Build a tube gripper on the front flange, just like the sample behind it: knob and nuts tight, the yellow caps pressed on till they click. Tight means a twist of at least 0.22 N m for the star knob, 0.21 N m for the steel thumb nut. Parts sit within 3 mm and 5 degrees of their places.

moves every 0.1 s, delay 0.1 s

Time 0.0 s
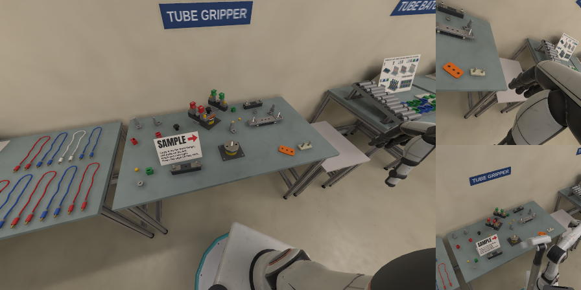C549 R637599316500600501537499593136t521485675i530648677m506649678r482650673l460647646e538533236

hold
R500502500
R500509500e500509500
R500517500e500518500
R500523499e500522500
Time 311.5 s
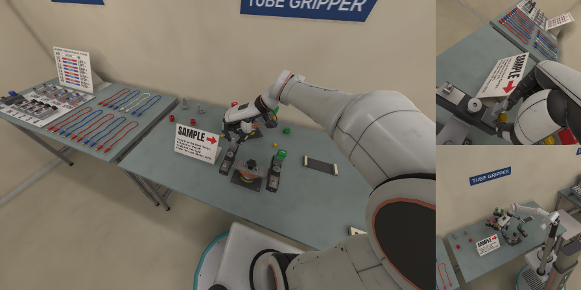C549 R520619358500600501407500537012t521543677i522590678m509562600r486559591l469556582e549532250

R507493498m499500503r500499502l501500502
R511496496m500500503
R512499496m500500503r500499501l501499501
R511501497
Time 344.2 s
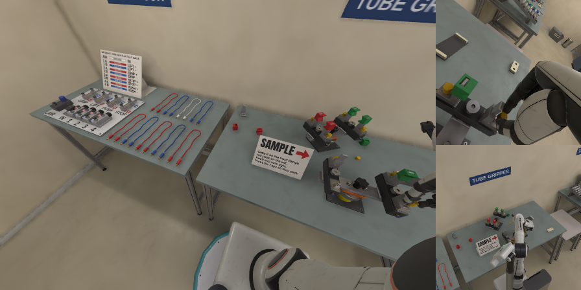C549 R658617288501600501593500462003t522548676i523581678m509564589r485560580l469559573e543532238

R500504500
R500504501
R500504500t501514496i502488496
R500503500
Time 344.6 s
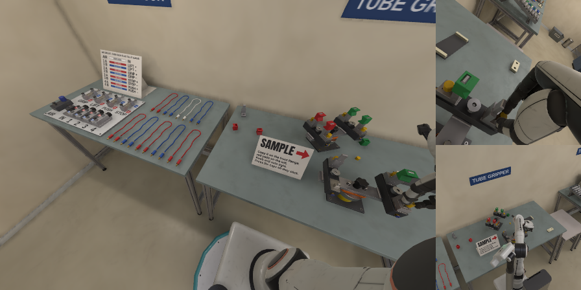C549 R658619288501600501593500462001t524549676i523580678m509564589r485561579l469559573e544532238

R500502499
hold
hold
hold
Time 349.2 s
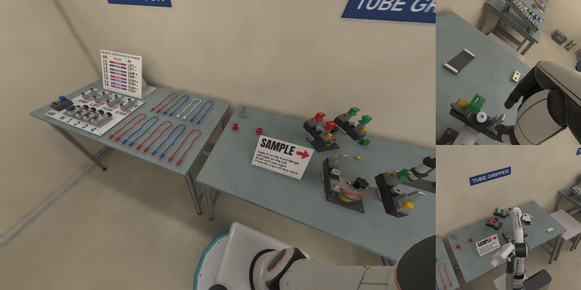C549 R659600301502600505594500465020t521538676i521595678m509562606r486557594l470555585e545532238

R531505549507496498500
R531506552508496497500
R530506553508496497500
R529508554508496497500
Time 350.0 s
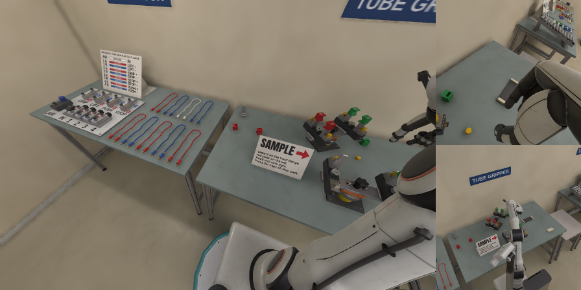C549 R686607348504597524597502477020t521538676i521595678m509562606r486557594l470555585e573539264

R532521549509496497500
R532527549509497497500
R531530546508497497500
R529532543508497498500
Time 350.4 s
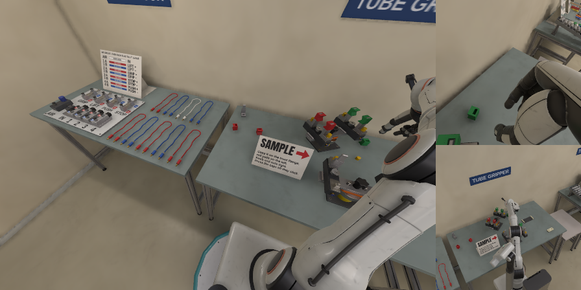C549 R700618370504594534598502482020t521538676i521595678m509562606r486557594l470555585e587550277

R525531536507497498500
R518530526506498498500
R512530518505499498500
R507526511
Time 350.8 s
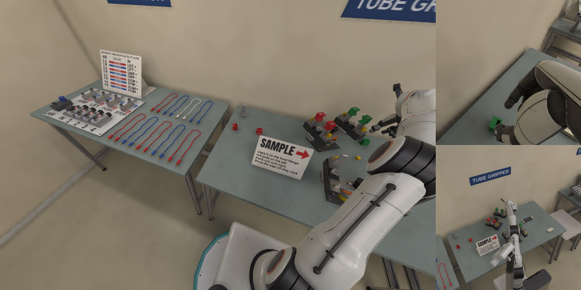C550 R709633385503591540599503487020t521538676i521595678m509562606r486557594l470555585e598565288

R503522506
R500515502
R499510500501500499500
R499503500
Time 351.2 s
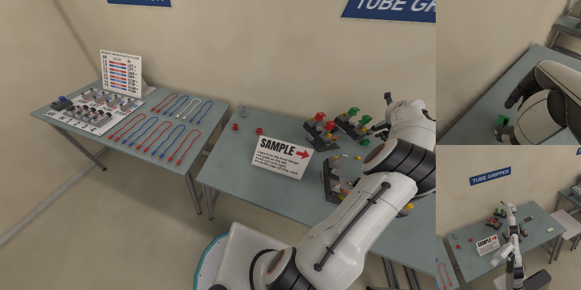C550 R711642387504591542599502487020t521538676i521595678m509562606r486557594l470555585e601570290

hold
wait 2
R500499499
R500502498t500495500i500505500
R501506497501500499500t500492500i500508500
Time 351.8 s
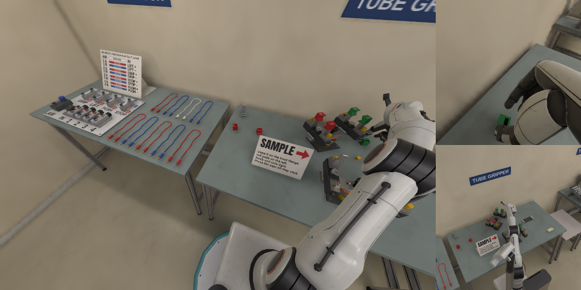C550 R711642388504590543599501487020t521538676i521595678m509562606r486557594l470555585e601570290

R502511496
R502516496501500498500
R501519497
R499518498
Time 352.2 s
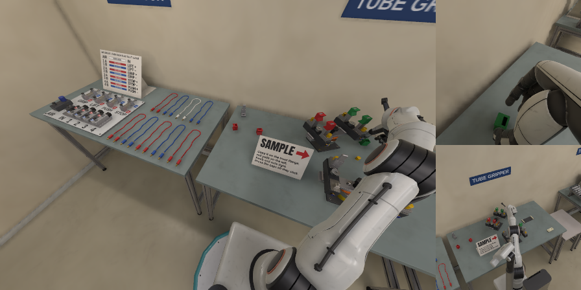C550 R712648386506590544599500487031t521530676i522603678m509562606r486557594l470555585e601570290

R499513498
R499508499
R500504499
hold
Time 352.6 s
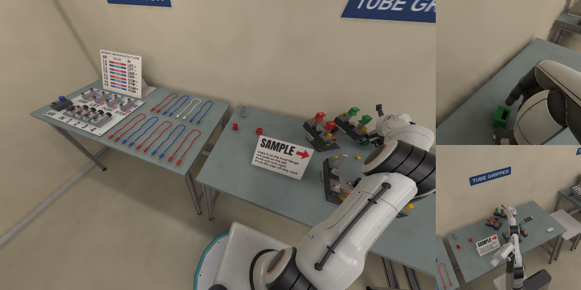C550 R712654386506590544599499487031t521530676i522603678m509562606r486557594l470555585e602571290

R499499499
hold
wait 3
R498498499
hold
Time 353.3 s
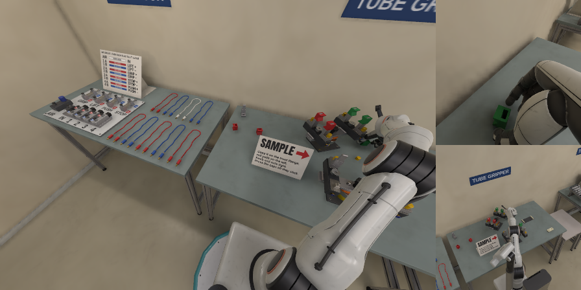C550 R712655386506590544599499487031t521530676i522603678m509562606r486557594l470555585e602571291

hold
hold
R500499501t500503500i500496500
R500499502t500505500i500494500
Rt500505500i500494500
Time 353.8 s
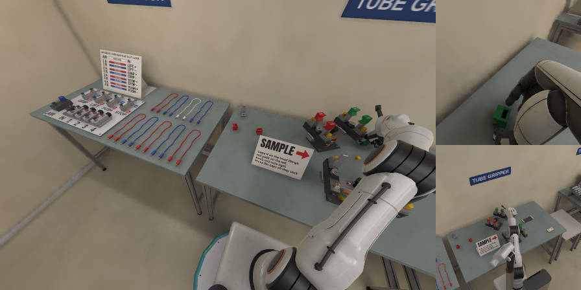C550 R712655386506590544599499487031t521530676i522603678m509562606r486557594l470555585e602571291

Rt500504500i500494499
Rt500504500i500494499
Ri500495500
Rt500504500
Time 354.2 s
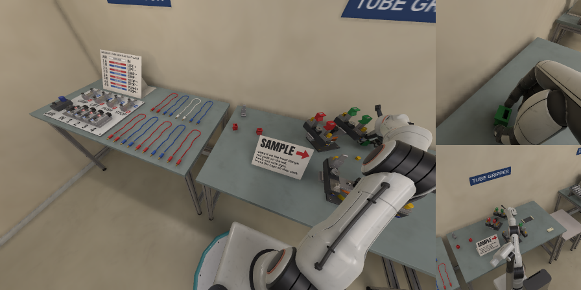C550 R712655387506590544599500487020t521536676i522595678m509562606r486557594l470555585e602571291

Rt500504500i500496500
Rt500504500i500495500
Rt500504500i500495500
Rt500502499i500498499
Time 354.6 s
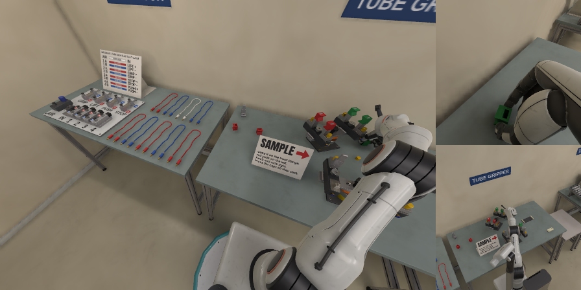C550 R712655387506590544599499487014t522541677i522590678m509562606r486557594l470555585e602571291

Rt501507498i501493498m500500497r500500497l500501498
Rt501513497i502488496m500499495r500500496l501500496
Rt501515496i502486496r500500496l501501496
Ri502486496m500500495r500500496l501501496
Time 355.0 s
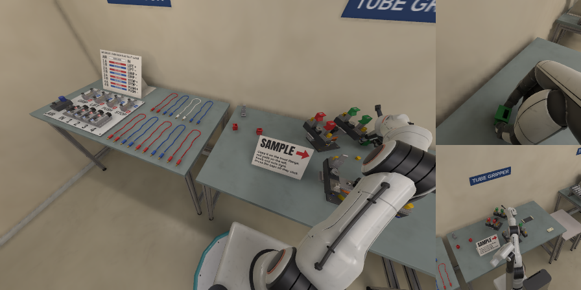C550 R712655387506590544599499487012t522542676i522588678m509562603r486557591l470556583e602571291

R499494499m500500495r500500496l501501496
R499488499m500500495r500501496
R498478497m500500496r500501496l500501497
R496471493m500500496r500501496l500501497
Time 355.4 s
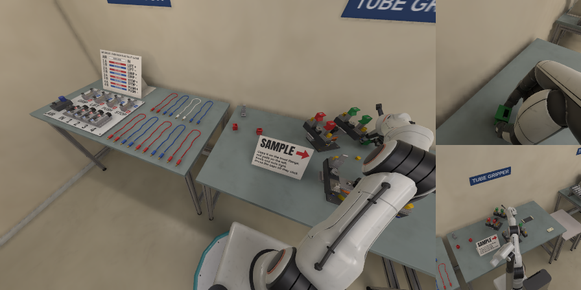C550 R712653386506590544599500487011t522543676i522588678m509561598r486557587l470557578e602571290

R491463484500501500500m500500496r499501496l500501497
R485459476500502500500m500501496r499501497l500501497
R480457467499502500500
R478458460499503501500m500502498r500502498l500501498
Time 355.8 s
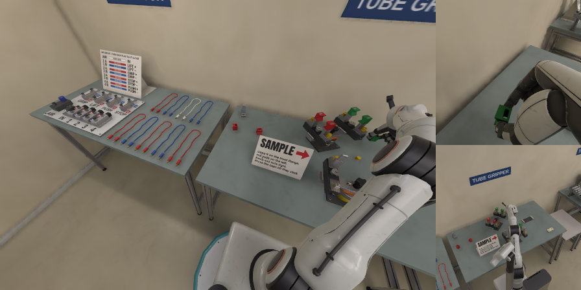C550 R709638380508589544599499485011t522543676i522588678m510562592r486558581l470558574e596560284

R476460454499503501500
R474463452499503501500
R471467449499503501500
R470469448499504501500
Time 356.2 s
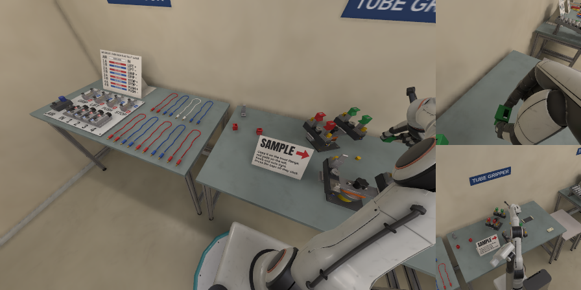C549 R700622364510589544598498481012t522543676i522588678m510564590r486560580l469559572e583544270

R470471447498504501500
R470472447498504501500
R468474445498504501500
R467477445498503501500
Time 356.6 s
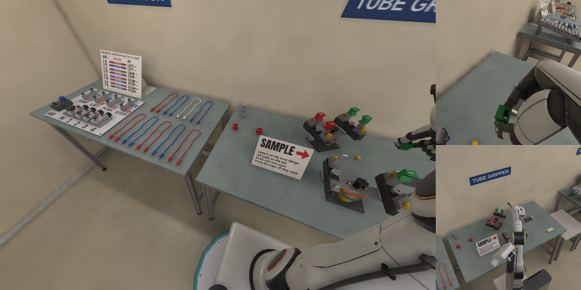C549 R686607339513589543597498474012t522543676i522588678m510564590r486560580l469559572e565534254

R467478445499504501500
R469481447499504502500
R473486452498503502500
R476491455498503501500
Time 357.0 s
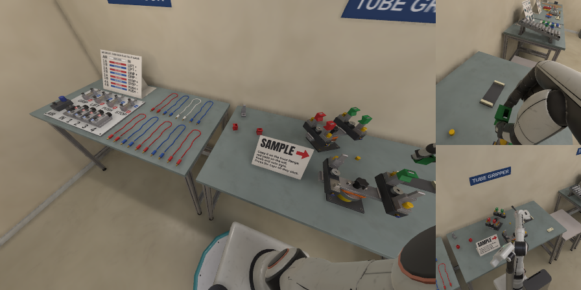C549 R673598315516589542595498469012t522543676i522588678m510564590r486560580l469559572e544532239

R480496461498503501500
R483501467499503501500
R487508476499502501500
R491512484
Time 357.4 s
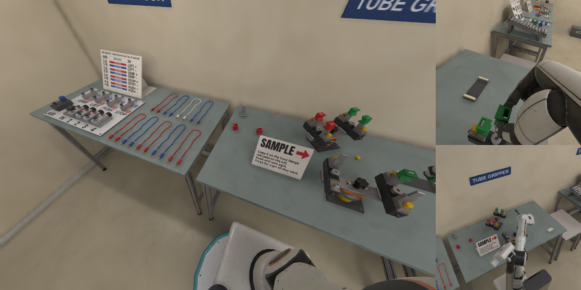C549 R664596298518589541593498464012t522543676i522588678m510564590r486560580l469559572e529534231

R496513492499501501500
R499510498499501501500
R500506500
hold
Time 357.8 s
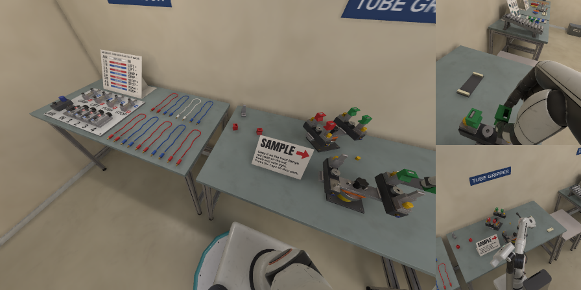C549 R661601294518590540593498463012t522543676i522588678m510564590r486560580l469559572e526535230

hold
hold
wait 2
R501500501
hold
